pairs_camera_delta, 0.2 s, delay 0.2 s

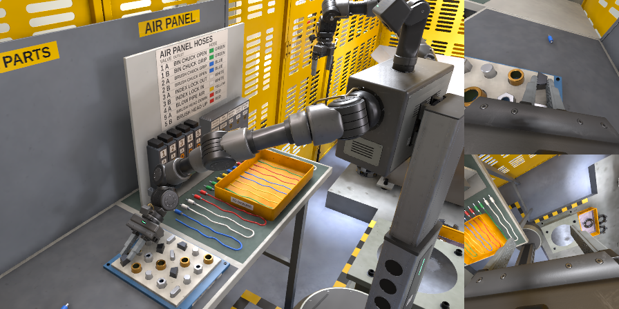R 416 -396 1840, -2 87 50, 70 -34 62, 110. L -326 312 1226, -49 78 -38, -83 -30 47, 19. Base. Camera 936, 2 -87 -50

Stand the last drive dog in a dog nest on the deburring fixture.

R: position x=+0 y=+0 z=+0 | L: position x=+0 y=+6 z=+4 rotation rx=+0.1 ry=+0.1 rz=-0.1 grip=+15 | base forward=+0 left=+0 turn_left=+0.0
